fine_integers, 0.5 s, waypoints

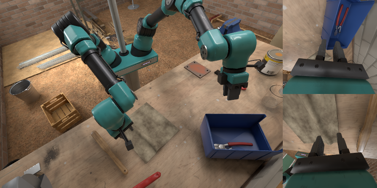R 729 -252 96, -5 15 -99, 26 -95 -16, 40. L 842 175 208, 38 -7 -92, 84 -39 37, 23. Camera 1025 -245 680, -60 19 -78, 43 90 -11
72884,-25217,9617,-29559,-3974,415,3962,84182,17471,20773,23791,15531,4086,2312

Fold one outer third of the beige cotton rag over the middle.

74226,-25220,3433,-29422,-4352,435,3962,75244,24926,21697,25237,17477,1073,2312
